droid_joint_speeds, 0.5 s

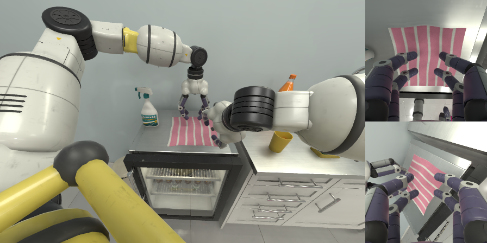R joints 111 8 -94 112 -116 68 54, 635 210 1023, 59 41 -70, -27 -72 -64, 61, tips 29 -49 234, 29 38 235, -29 38 235, -29 -38 235. L joints -47 141 47 93 -60 77 -17, 737 408 978, 3 2 -100, 58 -82 0, 65, tips 29 51 235, 29 -39 235, -29 -39 235, -29 40 235. Torso joints 518. Camera 142 52 1401, 66 49 -57, 59 -80 0

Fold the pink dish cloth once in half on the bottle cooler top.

[0.13, -0.28, -0.37, 0.11, -0.74, -0.07, -0.44, 0.86, 0.000, 0.034, -0.006, 0.000, -0.033, -0.010, 0.000, -0.033, -0.010, 0.000, 0.033, -0.010, -0.08, 0.03, -0.01, -0.16, -0.02, -0.01, -0.12, 0.87, 0.000, -0.036, -0.006, 0.000, 0.037, -0.010, 0.000, 0.037, -0.010, 0.000, -0.036, -0.010, 0.000]
